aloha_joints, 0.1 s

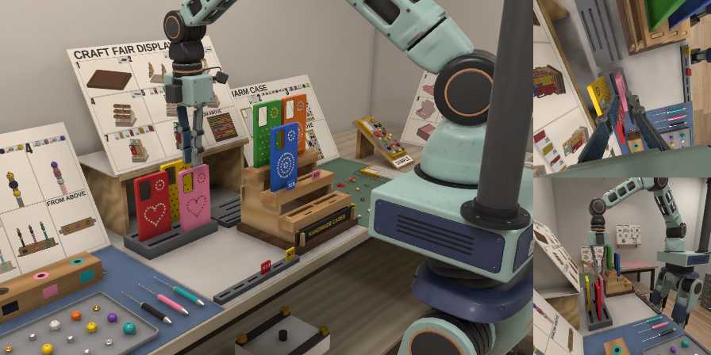R joints -21 44 -16 81 13 57 91, 600 104 200, 0 -1 -100, -100 -1 0, 18. Torso joints 440. Base. Camera -320 854 575, 64 -69 -34, -73 -68 0
[-0.365, 0.776, -0.284, 1.415, 0.230, 0.987, 1.596, 0.13, 0.440, 0.000, 0.000, 0.000]

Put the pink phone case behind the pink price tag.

[-0.365, 0.781, -0.283, 1.417, 0.232, 0.979, 1.595, 0.13, 0.440, 0.000, 0.000, 0.000]
